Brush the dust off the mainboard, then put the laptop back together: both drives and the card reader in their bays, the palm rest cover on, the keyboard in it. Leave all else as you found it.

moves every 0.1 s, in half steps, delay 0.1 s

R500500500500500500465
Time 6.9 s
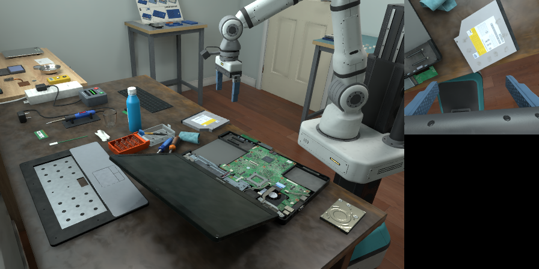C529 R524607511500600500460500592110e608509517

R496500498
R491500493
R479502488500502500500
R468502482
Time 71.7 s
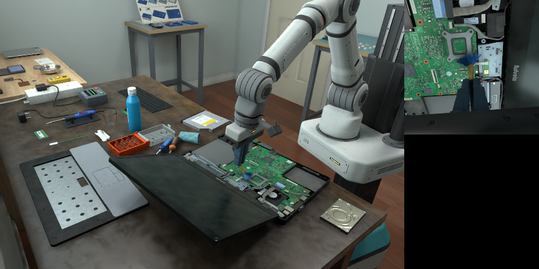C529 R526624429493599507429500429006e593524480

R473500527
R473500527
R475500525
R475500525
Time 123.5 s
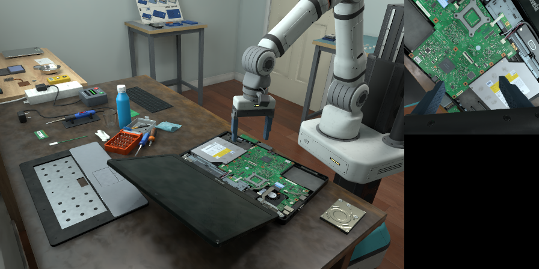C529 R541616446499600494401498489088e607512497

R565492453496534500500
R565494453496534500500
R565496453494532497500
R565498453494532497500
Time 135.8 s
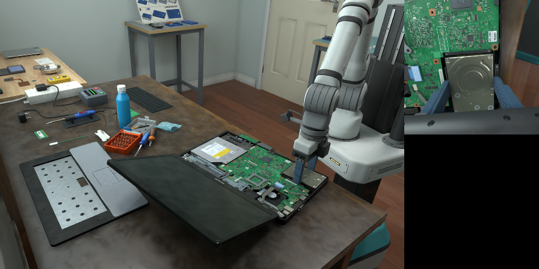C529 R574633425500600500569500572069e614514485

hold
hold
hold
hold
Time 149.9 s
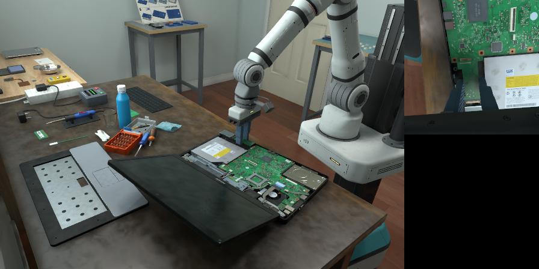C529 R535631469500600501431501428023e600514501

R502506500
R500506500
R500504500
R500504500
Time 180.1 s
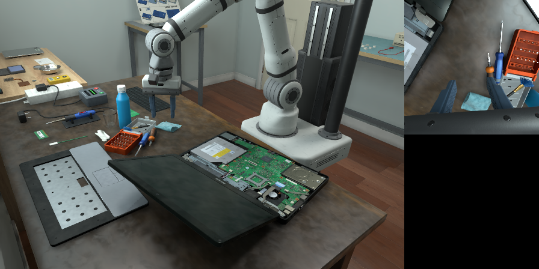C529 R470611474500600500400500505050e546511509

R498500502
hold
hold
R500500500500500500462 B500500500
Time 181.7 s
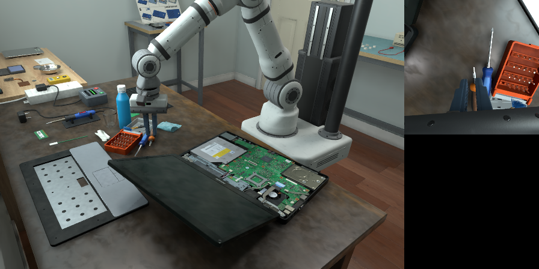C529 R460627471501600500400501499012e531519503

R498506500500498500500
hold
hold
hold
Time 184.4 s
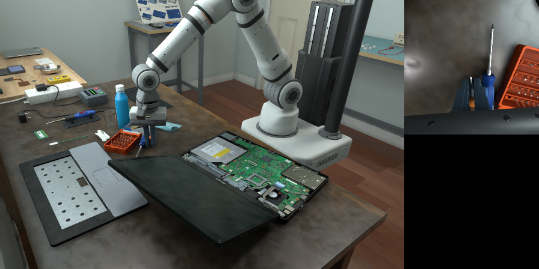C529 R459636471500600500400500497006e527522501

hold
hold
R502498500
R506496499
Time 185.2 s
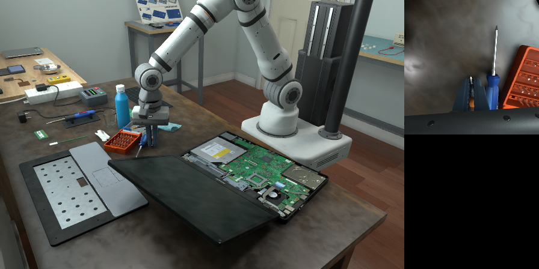C529 R462635469499600499400499500006e530520501

R531498475500508500500
R531498473500510500500
R531500473500510500500
R531502473500510500500
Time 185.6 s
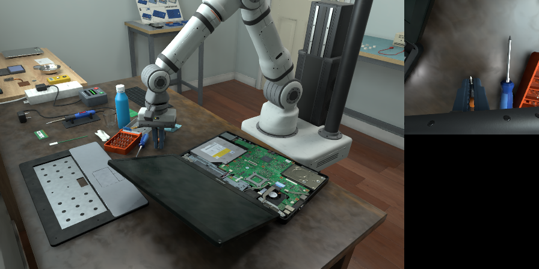C529 R468635464500600500400500507006e533519499

R529500475500510500500
R527500477500510498500
R522502480500508498500
R518504484500506500500
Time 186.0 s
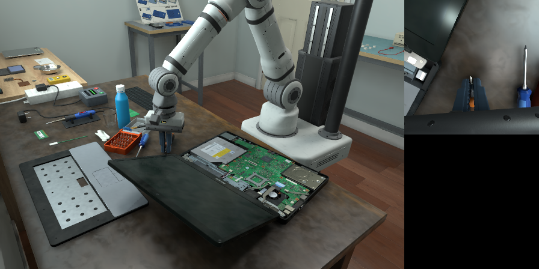C529 R475635459500600500401500514006e536518497

R511502491
R504500496498502500500
R502500500
hold
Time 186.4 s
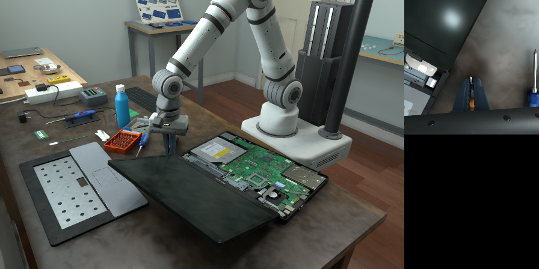C529 R476636457500600499401500516006e537518497

hold
R500498500502500500500
hold
R500500500
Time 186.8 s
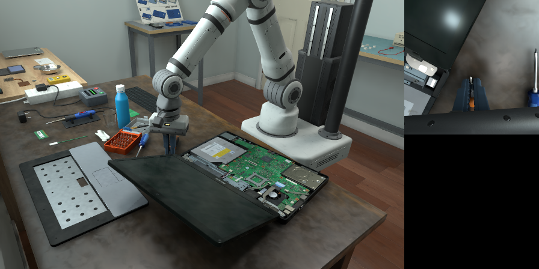C529 R477636457500600500401500516006e537518497

R500500500500500500515
R500500500500500500512
hold
hold
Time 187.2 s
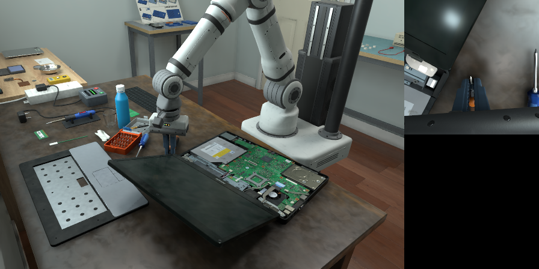C529 R477636457500600500401500516016e537518496

hold
hold
R500496500
R500490500
R500484500
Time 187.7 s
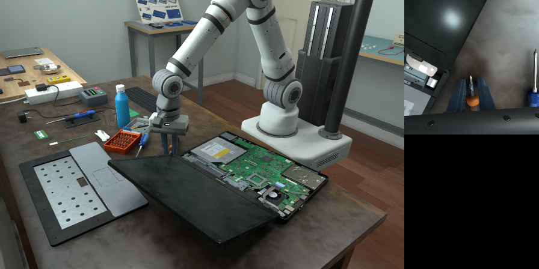C529 R477635457500600500401500516018e537518497

R498480502
R490476503
R483476506500498500500
R473482507500496500500
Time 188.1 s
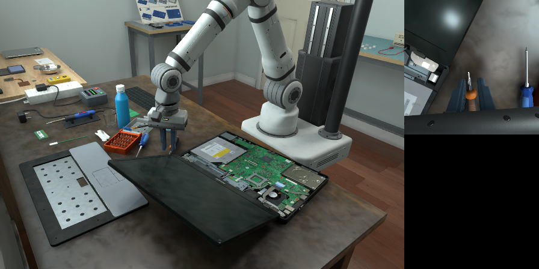C529 R475630458500600500401500516018e538517498

R461490510500494500500
R450496513500494500500
R446498514500494500500
R446498514500494500500
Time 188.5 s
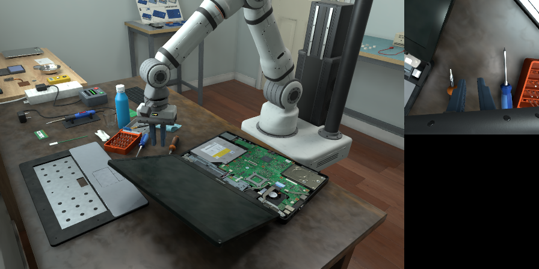C529 R465629460500600500401500512018e533519498

R444498514500494500500
R452502513500494500500
R461506510
R473508507500498502500
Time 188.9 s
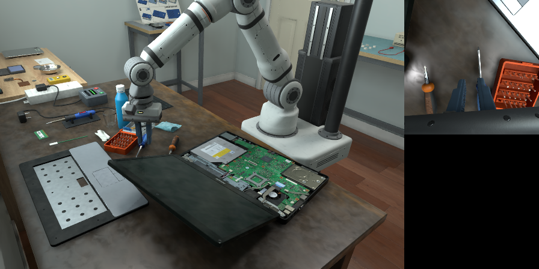C529 R454629463501600500400501508018e526523498

R483510506
R492510503500498500500
R498508500
hold
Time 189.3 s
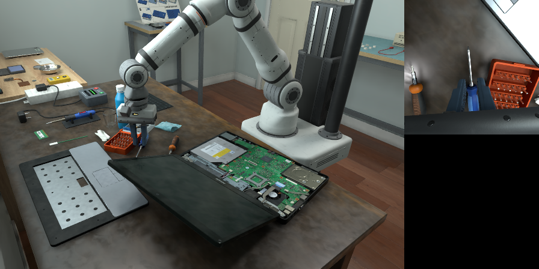C529 R452631463500600500400500507018e524525498

hold
R500500500
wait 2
R500502500
R500506498
R500510498
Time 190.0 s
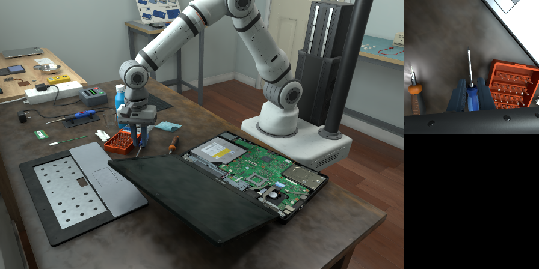C529 R452632463500600500400500506018e523525498

R500510496
R500510498
R498510498
R498510498
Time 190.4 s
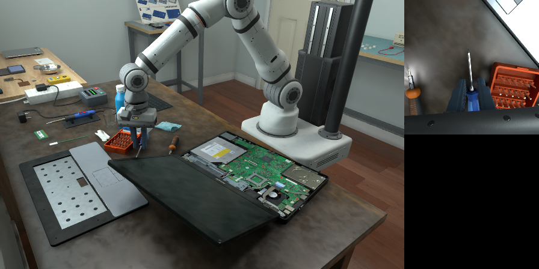C529 R452634463500600500400500506018e522526497

R500508498
R502506500
R500504500
hold
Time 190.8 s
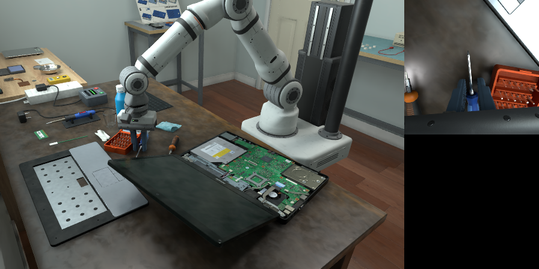C529 R452636462500600500400500506018e522527497

hold
hold
R500500502500500500482
hold
hold
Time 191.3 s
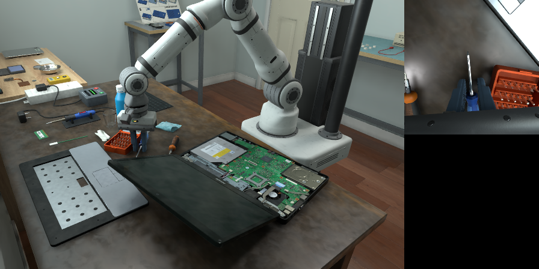C529 R452636462500600500400500506010e522527497

hold
hold
hold
hold
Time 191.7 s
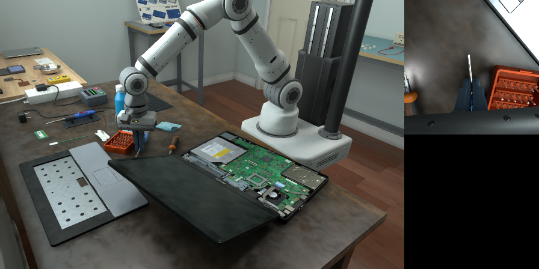C529 R452636463500600500400500507003e522527497

hold
hold
R504498500
R506498499
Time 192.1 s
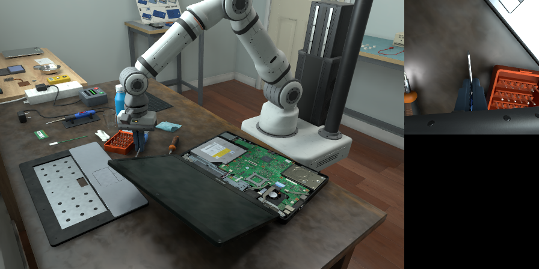C529 R452636463500600500400500507003e522527497

R510496499500502502500
R514496498
R521496496502506500500
R525498495502510498500
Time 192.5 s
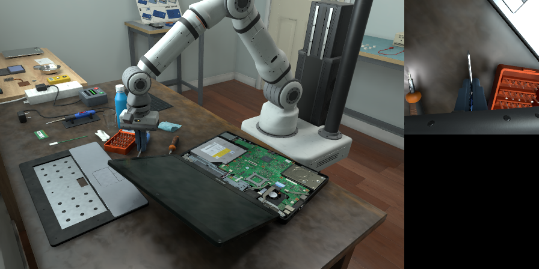C529 R454636462499600500400499508003e524525497

R527498493500514500500
R527496493500516500500
R525498491500518500500
R525500491500518498500
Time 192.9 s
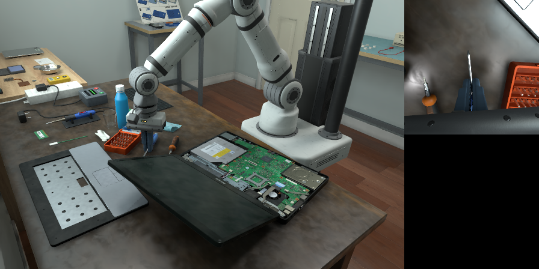C529 R460635461500600500402499519003e528523496

R525500489500516500500
R525500491500516500500
R519502492500514500500
R513502495500510500500
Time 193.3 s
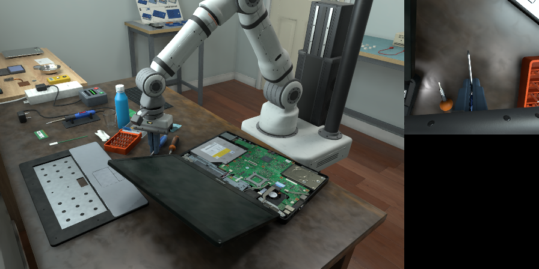C529 R465635458500600500405500531003e530522496

R508504497500506500500
R504504498
hold
hold
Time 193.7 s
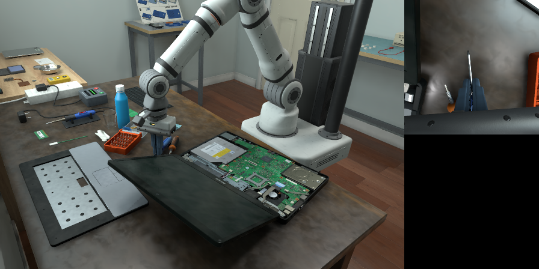C529 R467636458500600500406499535003e531521496

R500500500500500500515
R500500500500500500509
hold
hold
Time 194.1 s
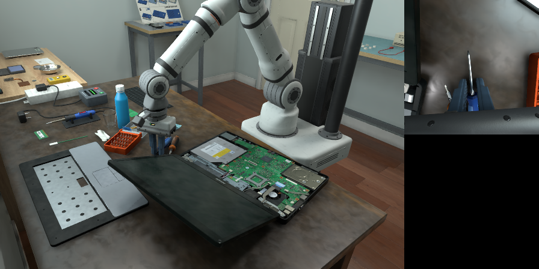C529 R467636458500600500406499535012e531521496

hold
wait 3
R502494498
R502488498
R500480500
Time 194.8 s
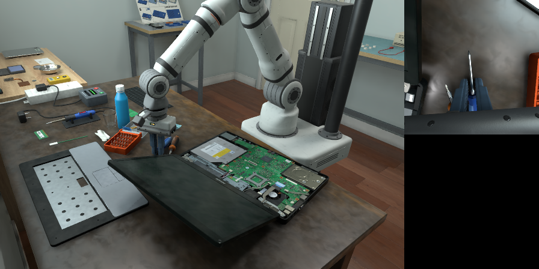C529 R467635457500600500406500535012e531521496

R500472502
R502468504500504500500
R501468506500508500500
R501474512500512500500
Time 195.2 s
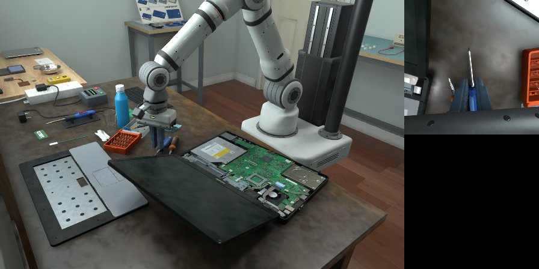C529 R467629458499600500407499537012e534519498

R502480518500518500540
R501488524500526500540
R501494528500530500540
R503496530500532500540
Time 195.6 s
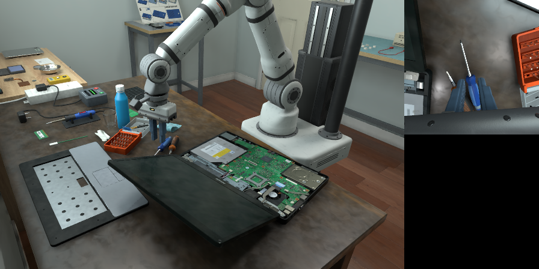C529 R467626463499600500415499553029e536517501

R503498530500532500540
R503498532500532498540
R503496532500534500534
R505496531500534500500
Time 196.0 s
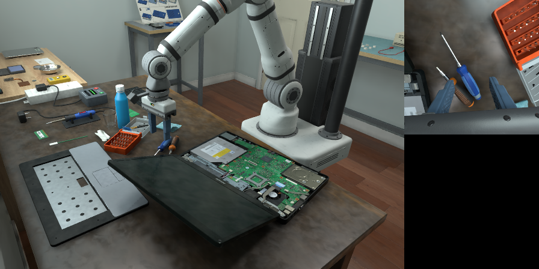C529 R468625470500600500431500573065e538515504

R505498531500532500500
R503500532500532500500
R505498533500532500500
R505496533500532500500
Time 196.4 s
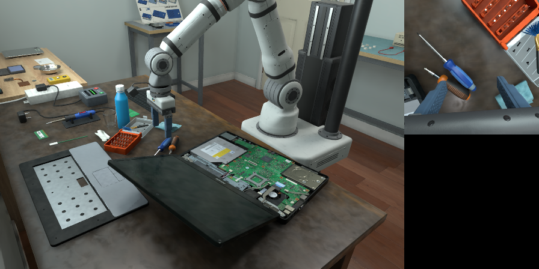C529 R469625477500600500451500587081e540514507

R503496530500532500500
R503498532500532500500
R503498532500532500500
R503496532500532500500
